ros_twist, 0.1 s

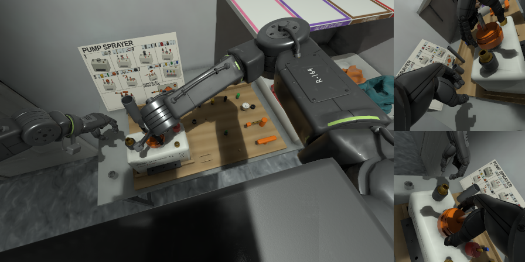R 391 61 205, -8 -5 -100, 85 52 -9, 68, tips 12 -1 105, 20 80 106, 5 79 105, -8 33 52, -18 33 48. L 443 209 191, 0 0 -100, -65 76 0, 21, tips 12 -23 105, 20 -56 105, 5 -56 105, -8 -34 55, -18 -33 50. Base. Head -15 61. Camera 117 -15 683, 46 -13 -88, -26 -97 0

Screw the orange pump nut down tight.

right_twist: {linear: {x: -0.002, y: 0.005, z: 0.007}, angular: {x: -0.01, y: 0.01, z: 1.77}}
right_gripper: {position: 0.068}
right_thumb: {thumb_x: 0.000, thumb_y: 0.000, thumb_z: 0.000}
right_index: {index_x: 0.000, index_y: 0.000, index_z: 0.000}
right_middle: {middle_x: 0.000, middle_y: 0.000, middle_z: 0.000}
right_ring: {ring_x: 0.000, ring_y: 0.000, ring_z: 0.000}
right_little: {little_x: 0.000, little_y: 0.000, little_z: 0.000}
left_twist: {linear: {x: 0.000, y: 0.000, z: 0.000}, angular: {x: 0.00, y: 0.00, z: 0.00}}
left_gripper: {position: 0.021}
left_thumb: {thumb_x: 0.000, thumb_y: 0.000, thumb_z: 0.000}
left_index: {index_x: 0.000, index_y: 0.000, index_z: 0.000}
left_middle: {middle_x: 0.000, middle_y: 0.000, middle_z: 0.000}
left_ring: {ring_x: 0.000, ring_y: 0.000, ring_z: 0.000}
left_little: {little_x: 0.000, little_y: 0.000, little_z: 0.000}
cmd_vel: {linear: {x: 0.000, y: 0.000}, angular: {z: 0.00}}
head: {pan: 0.00, tilt: 0.00}
